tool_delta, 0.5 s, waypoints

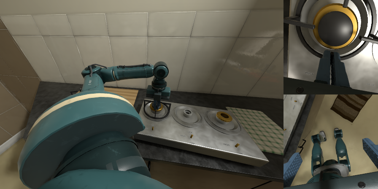R 377 15 4, 0 100 0, 50 0 -87, 110. L 81 350 391, 0 100 0, 97 0 -23, 4. Base. Head 60 34. Camera 495, 0 56 83, 100 0 0

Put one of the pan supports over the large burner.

R500500500 L500498504500500500496 B501500500
